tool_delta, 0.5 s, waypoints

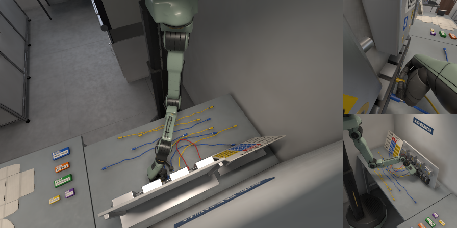R -73 1056 121, 35 88 -33, -90 21 -38, 0, tips 19 45 128, 24 70 132, 8 54 76, -14 52 67. Base. Camera 1968, -1 87 48, 100 1 0

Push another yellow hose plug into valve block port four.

R497501495500501498500t506519488i505478485m500500500r500500500 B500500501
